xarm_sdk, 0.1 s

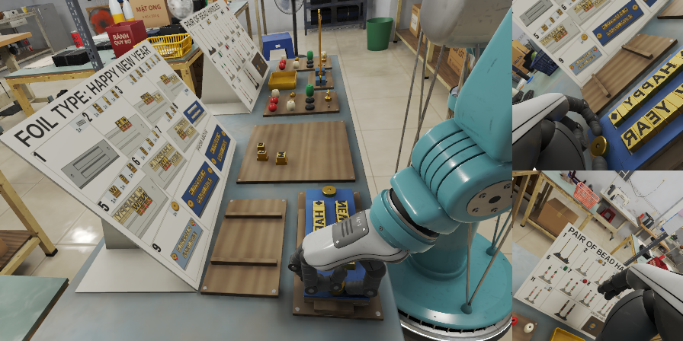R 464 -89 320, 0 0 -100, 100 0 0, 96, tips 15 -12 123, 21 106 124, 4 106 125. L 215 572 13, 0 0 -100, -96 -27 0, 12, tips 12 -28 107, 24 -67 108, 7 -43 72. Base. Camera 170 822 379, 38 -73 -56, -92 -38 -13
right.set_servo_cartesian([463.9, -89.2, 319.9, -180.0, 0.0, 90.0])
right.set_gripper_position(850)
right.move_thumb(15.0, -11.9, 123.1)
right.move_index(21.2, 105.6, 124.3)
right.move_middle(4.0, 106.2, 125.3)
left.set_servo_cartesian([214.5, 572.1, 12.7, 179.8, 0.0, -74.1])
left.set_gripper_position(104)
left.move_thumb(11.9, -28.2, 106.9)
left.move_index(24.5, -66.9, 108.3)
left.move_middle(6.5, -43.2, 72.1)
base.move(0.0, 0.0, 0.0)

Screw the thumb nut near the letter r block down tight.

left.set_servo_cartesian([214.6, 572.1, 12.7, 179.9, 0.0, -74.1])
left.set_gripper_position(107)
left.move_thumb(18.9, -28.2, 105.9)
left.move_index(17.5, -65.9, 107.3)
left.move_middle(6.5, -43.2, 72.2)
base.move(0.0, 0.1, 0.0)
